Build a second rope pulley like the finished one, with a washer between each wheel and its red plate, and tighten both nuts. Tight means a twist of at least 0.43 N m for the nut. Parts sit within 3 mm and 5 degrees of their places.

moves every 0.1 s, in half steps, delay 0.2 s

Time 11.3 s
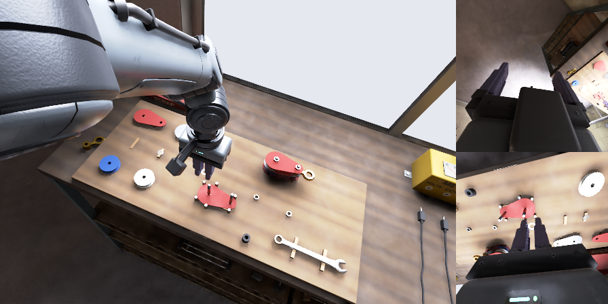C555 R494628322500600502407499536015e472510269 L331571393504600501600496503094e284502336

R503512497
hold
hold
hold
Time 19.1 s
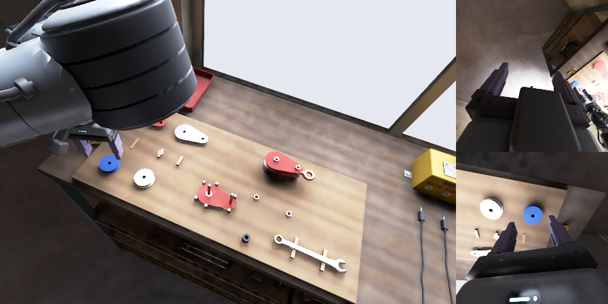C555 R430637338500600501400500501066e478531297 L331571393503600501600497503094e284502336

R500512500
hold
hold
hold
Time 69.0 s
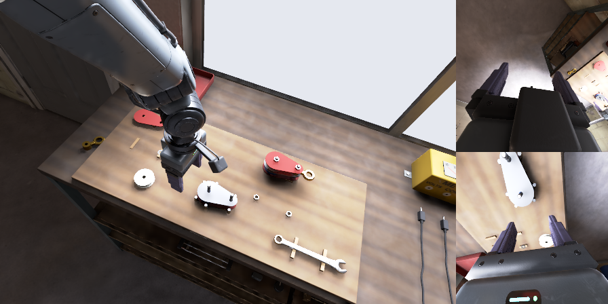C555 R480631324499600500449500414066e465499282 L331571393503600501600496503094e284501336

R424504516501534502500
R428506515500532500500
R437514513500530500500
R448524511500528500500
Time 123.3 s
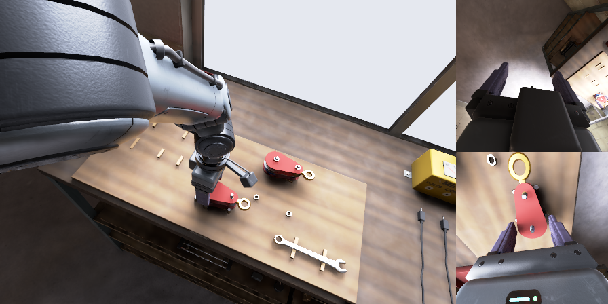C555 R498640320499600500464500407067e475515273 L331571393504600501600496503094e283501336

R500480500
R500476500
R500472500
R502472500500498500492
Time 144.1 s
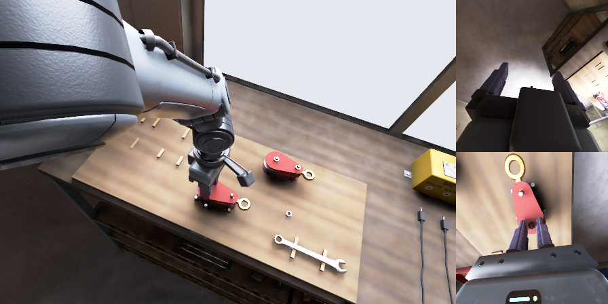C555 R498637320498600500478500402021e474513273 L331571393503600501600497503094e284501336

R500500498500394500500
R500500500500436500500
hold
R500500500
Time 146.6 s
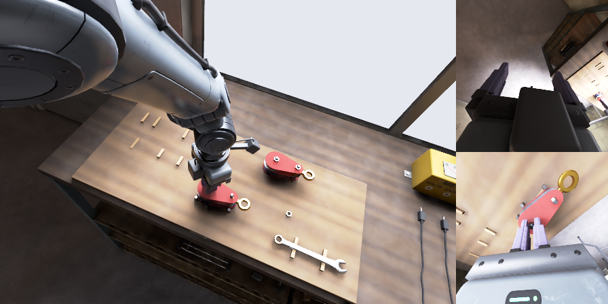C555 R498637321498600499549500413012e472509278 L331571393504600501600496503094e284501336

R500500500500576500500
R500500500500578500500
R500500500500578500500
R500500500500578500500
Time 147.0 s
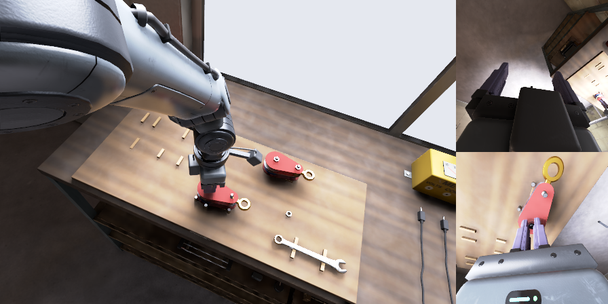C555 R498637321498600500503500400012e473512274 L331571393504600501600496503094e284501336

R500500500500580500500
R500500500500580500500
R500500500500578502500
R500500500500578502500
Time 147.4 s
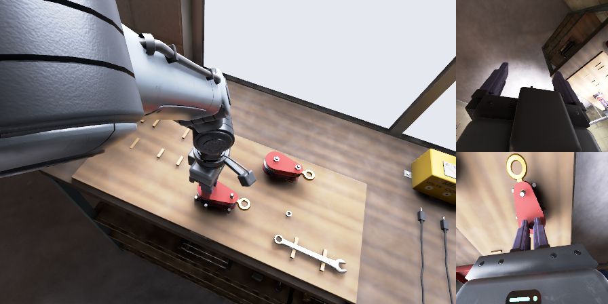C555 R498637320499600501452500412012e474514271 L331571393504600501600496503094e284501336

R500500500500578500500
R500500500500578500500
R500500500500578500500
R500500500500578500500
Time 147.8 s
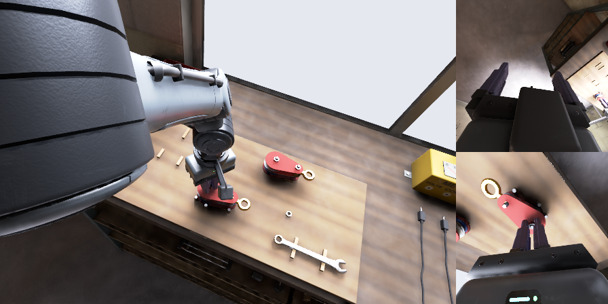C555 R497637320499600502408500461012e476518267 L331571393504600501600496503094e284501336

R500500500500578502500
R500500500500578502500
R500500500500578500500
R500500500500580500500
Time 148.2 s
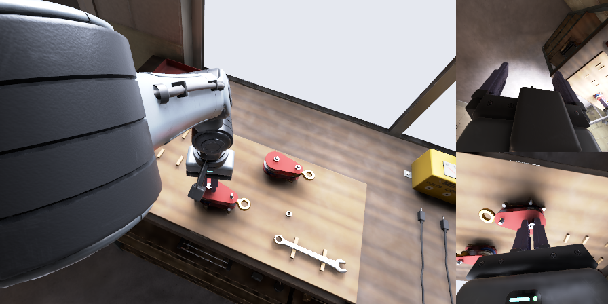C555 R496637320500600502402499520012e477521265 L331571393504600501600496503094e284501336

R500500500500580500500
R500500500500578500500
R500500502500570502500
R500500502500542502500
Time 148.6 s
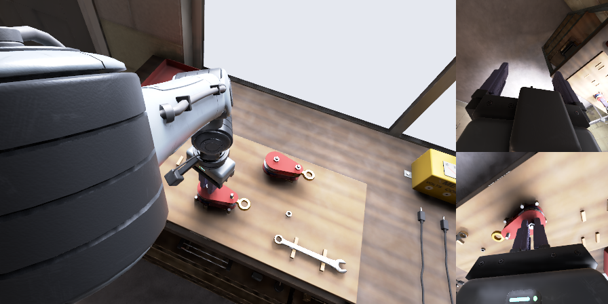C555 R496637320501600502430500572012e478524263 L331571393504600501600496503094e284501336

R500500500500514500500
hold
hold
R500500500500500500508
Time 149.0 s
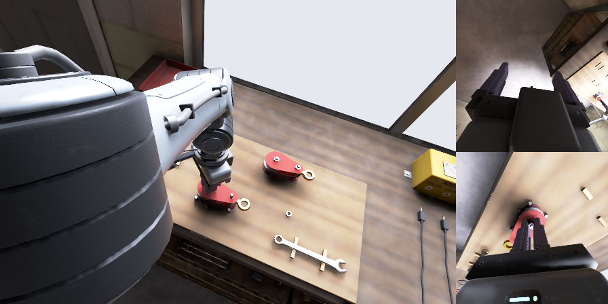C555 R496637320501600501452499588012e478525262 L331571393504600501600496503094e284501336

hold
hold
hold
hold
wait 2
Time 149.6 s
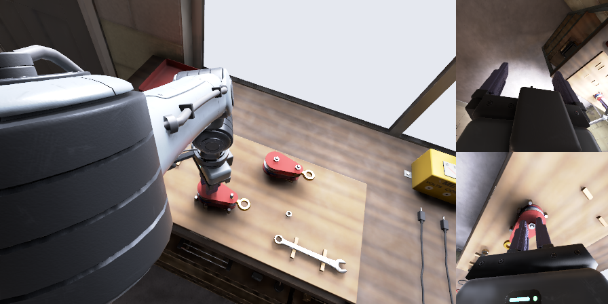C555 R496637320501600501452499588020e478525262 L331571393504600501600496503094e284501336

R500500500500488500500
R500500500500446500500
R500500500500404500500
R500500500500386500500
R500500498500382500500
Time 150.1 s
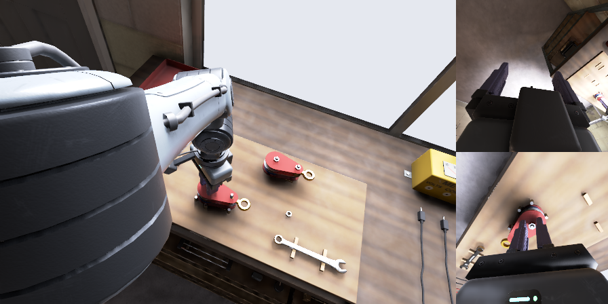C555 R496637320501600501429499571020e478523264 L331571393503600501600496503094e284501336

R500500500500380500500
R500498500502382500500
R500500500502382500500
R502500500500382498500
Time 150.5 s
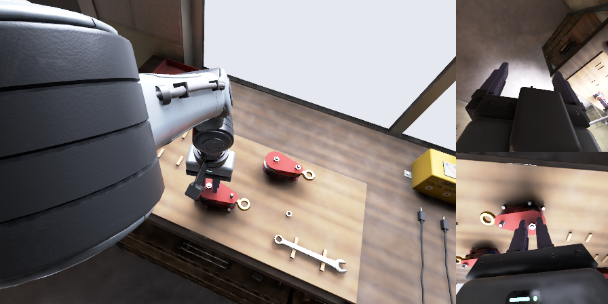C555 R497637319499600501401499489020e476519267 L331571393503600501600496503094e284501336

R500500500500382498500
R500500500500382500500
R498500500500382500500
R500500500500382500500
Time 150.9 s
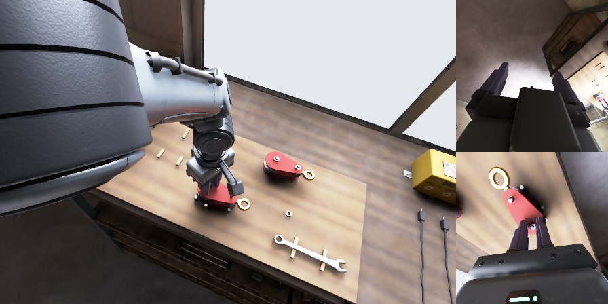C555 R498637320499600501446500416020e475515271 L331571393503600501600497503094e284501336

R500498500500382500500
R500500500502394500500
R500500500502436500500
R500500500
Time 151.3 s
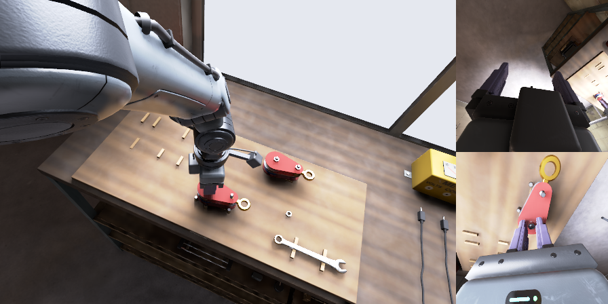C555 R498637321498600499532500405020e472510276 L331571393503600501600497503094e284501336

hold
hold
hold
R500500500500500500497
R500500500500500500497
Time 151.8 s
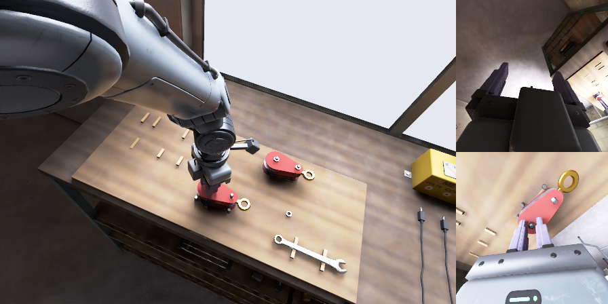C555 R498637321498600500548500412020e472510277 L331571393504600501600496503094e284501336

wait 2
R500500500500500500497
R500500500500500500497
hold
R500500500500500500497
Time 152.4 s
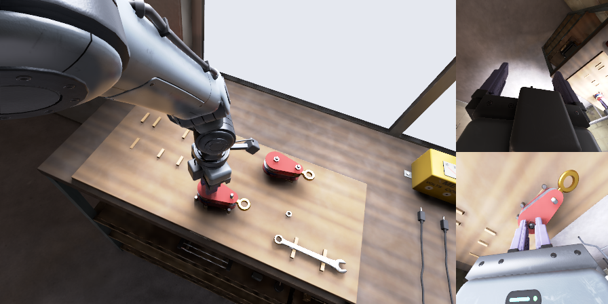C555 R498637321498600500548500412014e472510277 L331571393504600501600496503094e284501336

hold
R500500500500500500497
hold
hold
R500500500500500500497
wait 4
R500500500500506500500
R500500500500528500500
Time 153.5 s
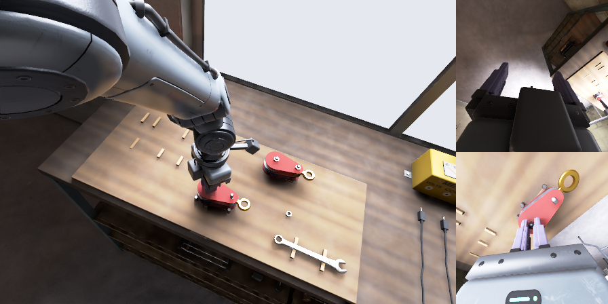C555 R498637321498600500548500412012e472510277 L331571393504600501600496503094e284501336

R500500500500534500500
R500500500500518500500
hold
hold
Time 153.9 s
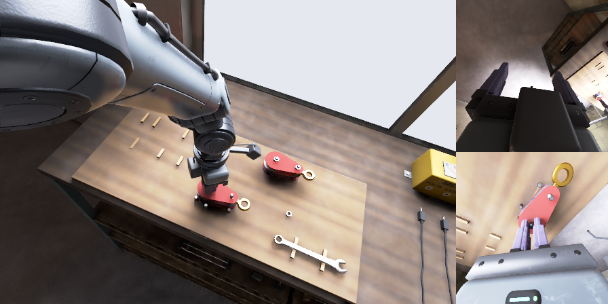C555 R498637321498600500533500406012e473511276 L331571393504600501600496503094e284501336

R500500500500500500508
hold
hold
hold
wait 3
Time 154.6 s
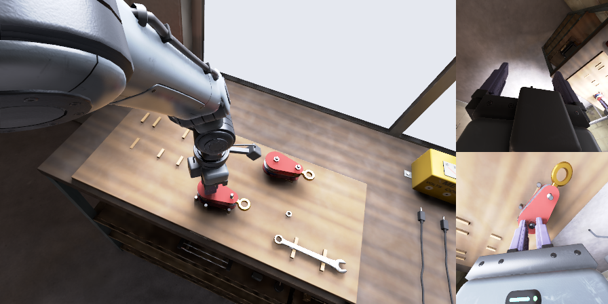C555 R498637321498600500532500405020e473511275 L331571393504600501600496503094e284501336

R500500500500500500497
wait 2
R500500500500500500497
R500500500500500500497
hold
R500500500500500500497
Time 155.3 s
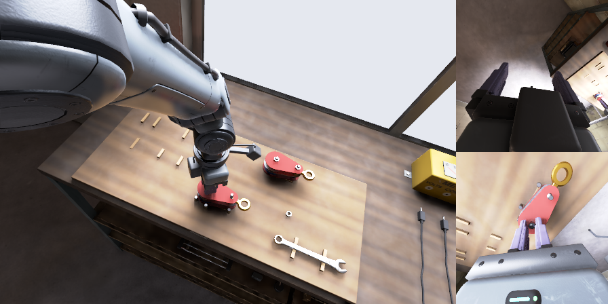C555 R498637321498600500532500405014e473511275 L331571393504600501600496503094e284501336

hold
R500500500500500500497
hold
hold
R500500500500500500497
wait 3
R500500500500504500500
R500500500500514500500
R500500500500526500500
R500500500500530500500
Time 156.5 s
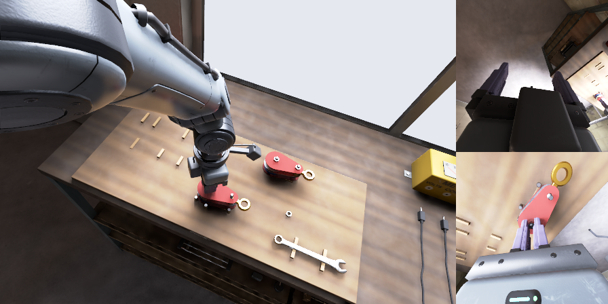C555 R498637321498600500531500405012e473511275 L331571393504600501600496503094e284501336

R500500500500530500500
R500500500500530500500
R500500500500530500500
R500500500500530500500
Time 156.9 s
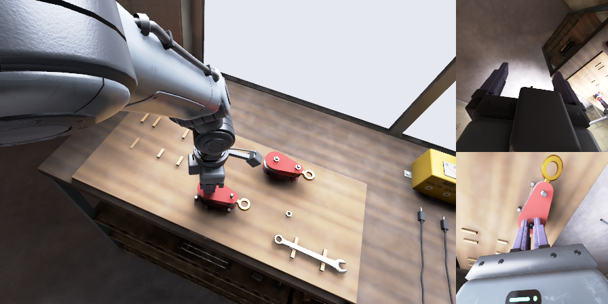C555 R498637321498600500508500400012e473512273 L331571393504600501600496503094e284501336

R500500500500530500500
R500500500500530500500
R500500500500530500500
R500500500498530500500
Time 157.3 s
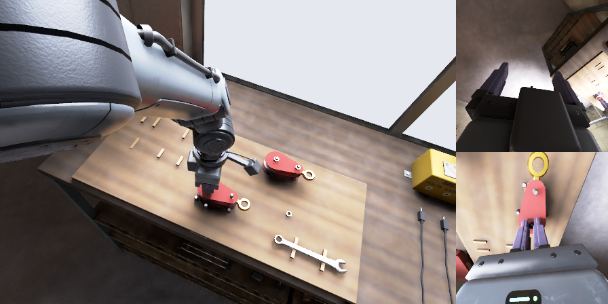C555 R498637321498600501485500401012e474513272 L331571393504600501600496503094e284501336

R500500500500530500500
R500500500500530500500
R500500500500530502500
R500500498500532502500
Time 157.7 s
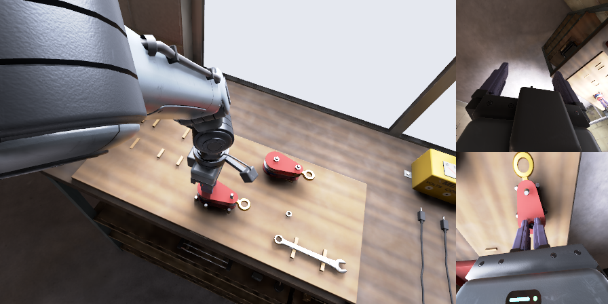C555 R498637320499600501463500407012e475515271 L331571393504600501600496503094e284501336

R500500500500532500500
R500500500500530500500
R500500500500526500500
R500500500500516500500
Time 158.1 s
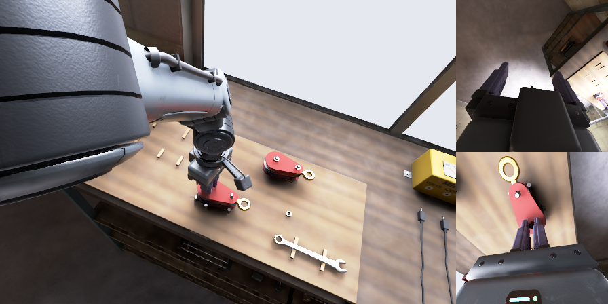C555 R498637320498600501442500419012e475516269 L331571393504600501600496503094e284501336

hold
hold
R500500500500506500500
R500500500500534500500
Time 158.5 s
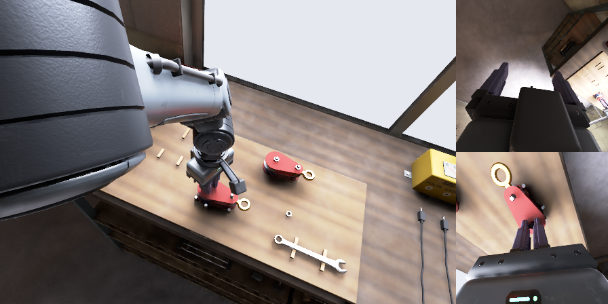C555 R497637320498600501434500425012e475516269 L331571393504600501600496503094e284501336

R500500500500562500500
R500500500500572500500
R500500500500574502500
R500500500500574502500
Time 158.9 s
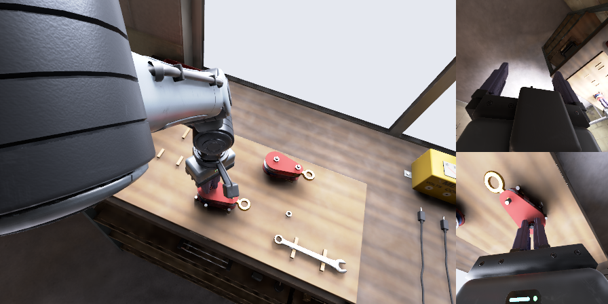C555 R497637320499600502414500449012e476518267 L331571393504600501600496503094e284502336

R500500500500574500500
R500500500500576500500
R500500500500576502500
R500500500500574502500
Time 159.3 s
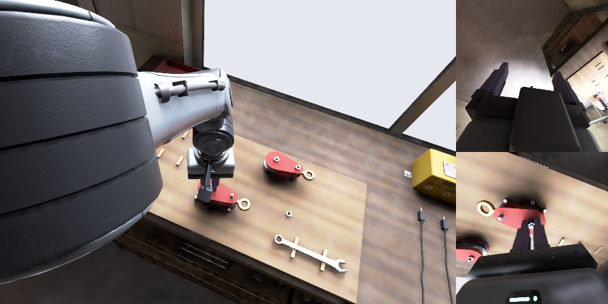C555 R497638320500600502400500503012e477521265 L331571393504600501600496503094e284501336

R500500500500574500500
R500500500500574500500
R500500500500574502500
R500500500500574502500
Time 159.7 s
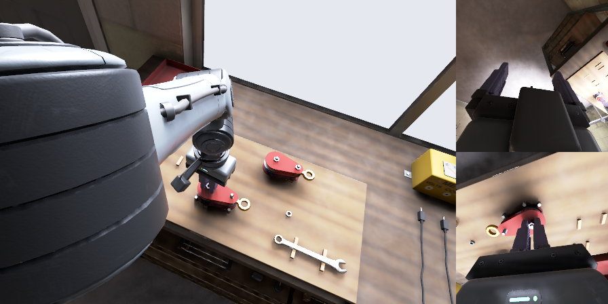C555 R496638320500600502418499557012e478524263 L331571393504600501600496503094e284501336

R500500500500556500500
R500500500500524500500
hold
hold
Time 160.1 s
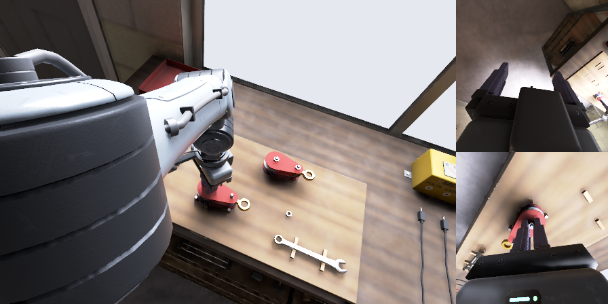C555 R496638320501600502452499587012e478525262 L331571393504600501600496503094e284501336

R500500500500500500509
hold
hold
hold
hold
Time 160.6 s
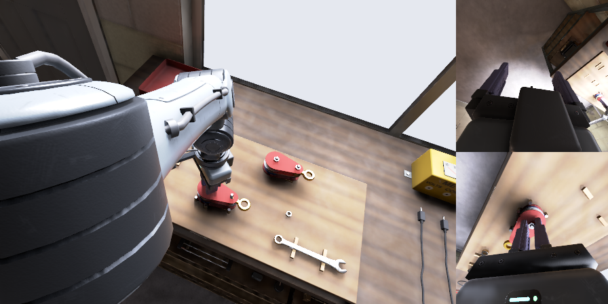C555 R496638320501600502452499588021e478525262 L331571393504600501600496503094e284501336

hold
R500500500500488500500
R500500500500446500500
R500500500500404500500
R498500500500384500500
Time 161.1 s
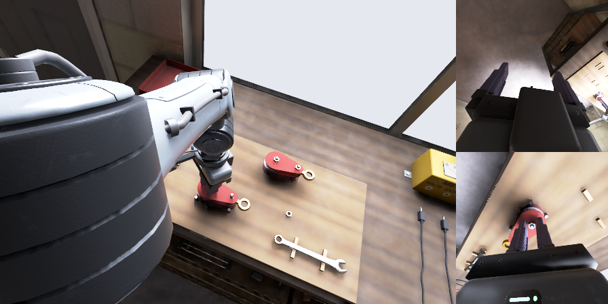C555 R496638320500600502444499583021e478525262 L331571393504600501600496503094e284501336

R498500500500382498500
R500500498502382499500
R502500500502382500500
R502500500500382500500
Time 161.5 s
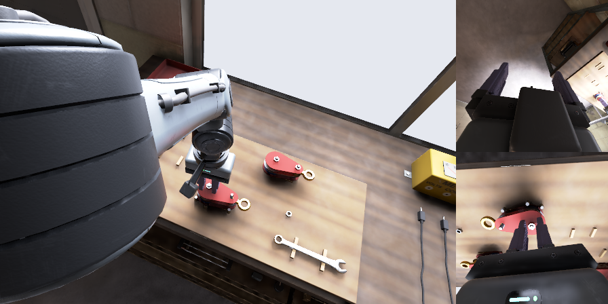C555 R497638319499600502400499501021e477520265 L331571393503600501600497503094e284501336

R500500500500382498500
R500498500500382498500
R500498500500382500500
R500500502500382500500
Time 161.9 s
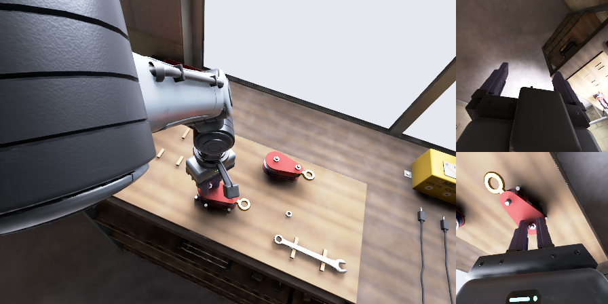C555 R498638320498600501437500422021e475516269 L331571393503600501600497503094e284501336

R500502500500382498500
R498500500500382500500
R498498500500392500500
R500500498502436500500
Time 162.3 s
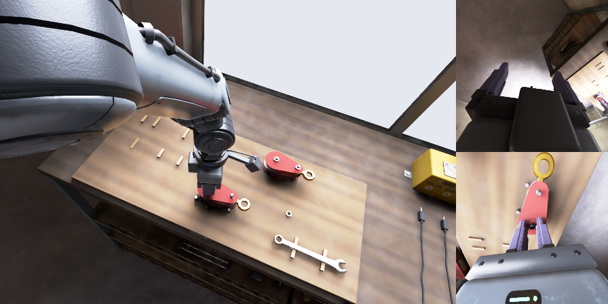C555 R498638321498600499522500402021e473512275 L331571393503600501600497503094e284501336

R502500499
R502500500500498500500
hold
hold
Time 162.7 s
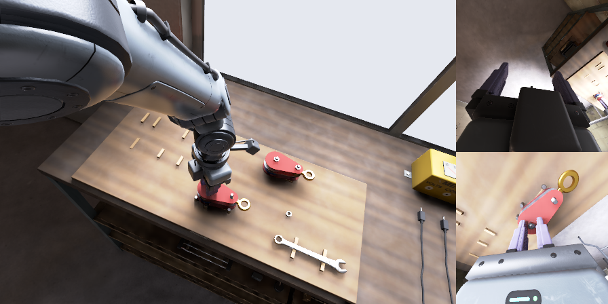C555 R498638321498600499548500412021e472510276 L331571393503600501600496503094e284501336

R500500500500500500497
R500500500500500500497
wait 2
R500500500500500500497
R500500500500500500497
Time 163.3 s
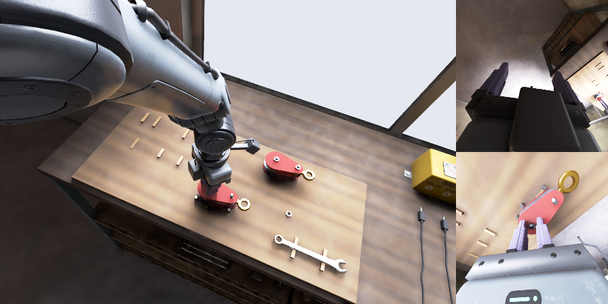C555 R498638321498600499548500412021e473511276 L331571393504600501600496503094e284501336

hold
R500500500500500500497
hold
R500500500500500500497
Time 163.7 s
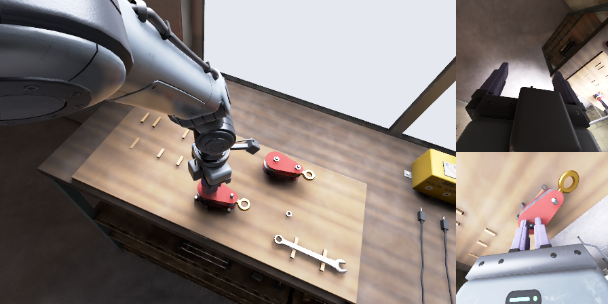C555 R498638321498600499548500412013e473511276 L331571393504600501600496503094e284501336

hold
R500500500500500500497
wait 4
R500500500500508500500
R500500500500538500500
R500500500500566500500
R500500500500576500500
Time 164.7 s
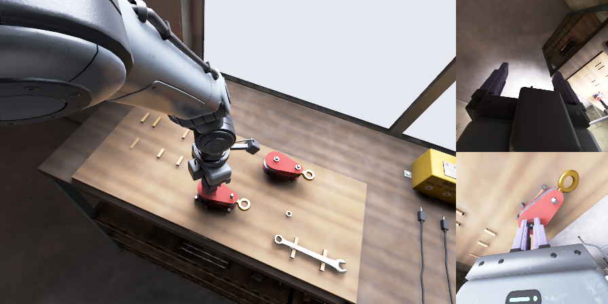C555 R498638321498600499543500410012e473511275 L331571393504600501600496503094e284501336

R500500500500578500500
R500500500500578500500
R500500500500578500500
R500500500500578502500
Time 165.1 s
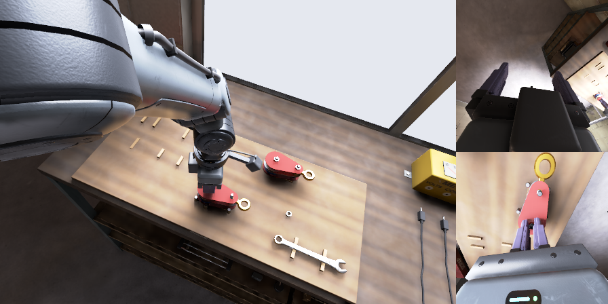C555 R498638320498600500487500401012e474514271 L331571393504600501600496503094e284501336

R500500500500578502500
R500500500500578500500
R500500500500578500500
R500500500500578502500
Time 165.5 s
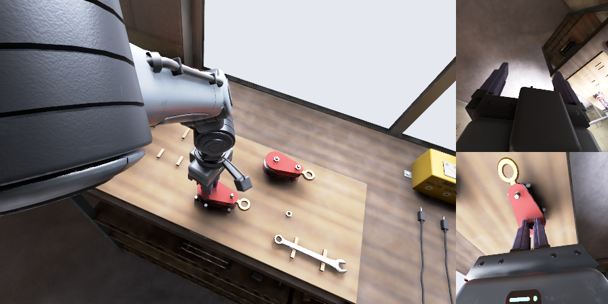C555 R498638320498600501433500425012e476517268 L331571393504600501600496503094e284501336

R500500500500580502500
R500500500500580500500
R500500500498578500500
R500500500498578501500
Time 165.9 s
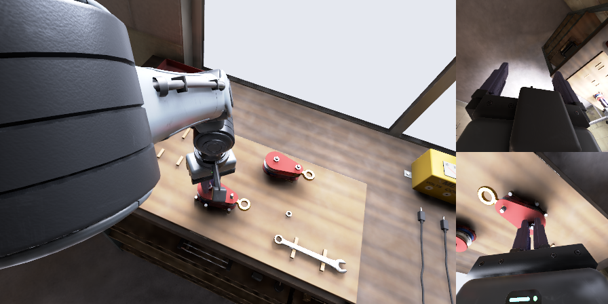C555 R497638320499600502403499476012e477520265 L331571393504600501600496503094e284501336

R500500500500578500500
R500500500500578500500
R500500500500578500500
R500500500500578500500
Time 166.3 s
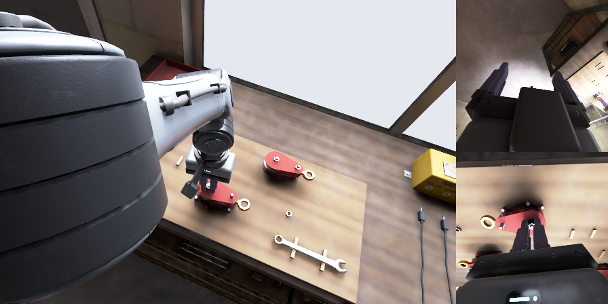C555 R496638320500600502406499535012e478523264 L331571393504600501600496503094e284501336

R500500500500580502500
R500500500500572502500
R500500500500542500500
hold
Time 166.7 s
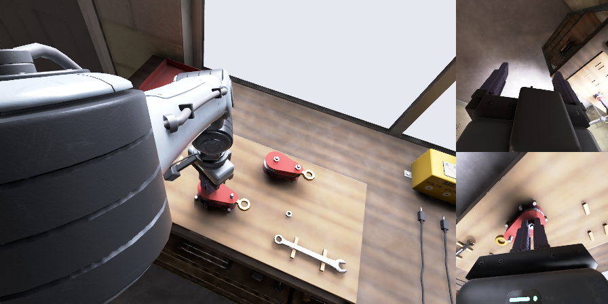C555 R496638320500600501442499582012e478526262 L331571393504600501600496503094e284501336

hold
R500500500500500500509
hold
hold
hold
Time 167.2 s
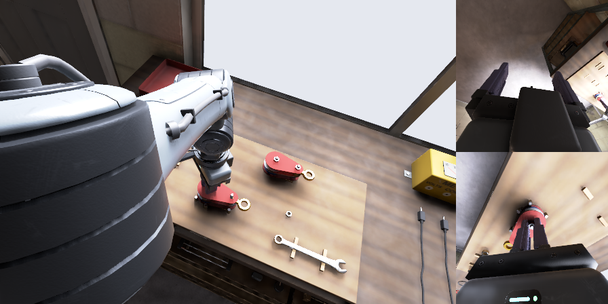C555 R496638320501600501452499588012e478526262 L331571393504600501600496503094e284501336

hold
hold
hold
R500500500500488500500
R500500500500446500500
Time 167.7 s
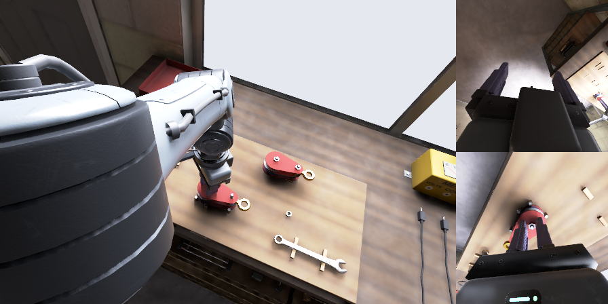C555 R496638320501600501452499588021e478526262 L331571393504600501600496503094e284501336

R500500500500404500500
R500500500500384500500
R500500500502382500500
R500500500502382499500
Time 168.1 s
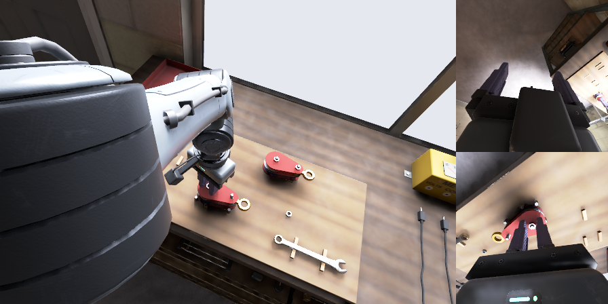C555 R496638320500600501410499544021e478523264 L331571393503600501600496503094e284501336

R500500500500382498500
R500500500500382498500
R500500500500382500500
R500498500500382500500
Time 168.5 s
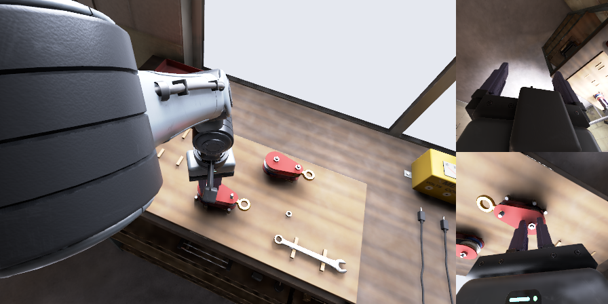C555 R497638320499600502409500458021e476519267 L331571393503600501600496503094e284501336

R502500500500382498500
R500500500500382498500
R498500500500382500500
R500500500500382500500
